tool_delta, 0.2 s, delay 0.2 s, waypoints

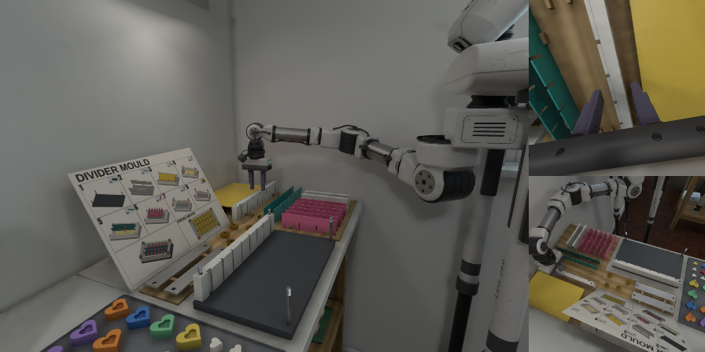R -36 321 1122, 0 100 0, -91 0 42, 38. Base. Camera 397, -1 24 97, 100 3 0

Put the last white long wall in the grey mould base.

R501499516500500500503
